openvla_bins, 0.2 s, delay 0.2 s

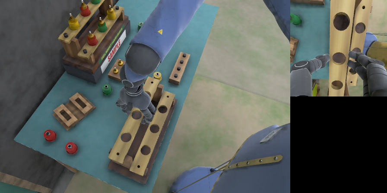R -34 71 850, 1 52 86, 93 32 -20, 50, tips 0 -36 176, 15 36 177, -15 36 177. Base. Camera 944, 2 -50 -86

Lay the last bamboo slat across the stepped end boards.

128 128 128 128 128 128 59 128 128 128 128 128 128 128 128 128 128 128 128
